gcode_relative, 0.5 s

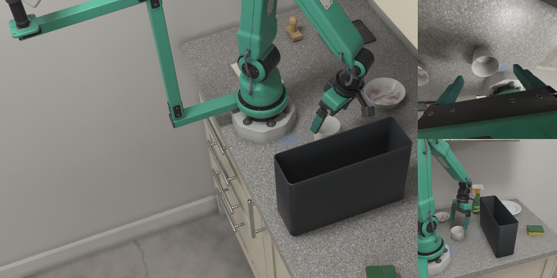R 154 126 102, -25 -21 -94, 45 -89 8, 110. Camera 1284 -429 1385, -67 14 -73, 32 94 -11

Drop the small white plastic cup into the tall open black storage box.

G91 G1 X-2.2 Y0.3 Z-3.4 A-0.2 B-0.2 C0.5 S110.0
